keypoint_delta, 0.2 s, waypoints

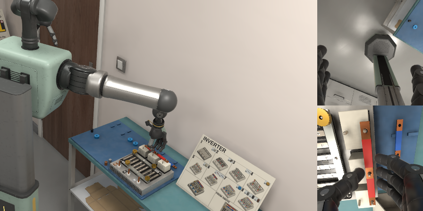R 139 1114 1516, 4 100 2, 71 -4 71, 16, tips 0 -18 145, 23 16 147, 0 17 147, -23 17 147. L -523 692 1795, 0 100 0, 94 0 -33, 126, tips 0 76 145, 23 -74 147, 0 -74 147, -23 -74 147. Base. Camera 1239, 7 49 87, 99 -14 0

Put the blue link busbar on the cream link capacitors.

R500497500498501498504500504t500500499i500500500m500500500r500500500 L500500500 B500500500
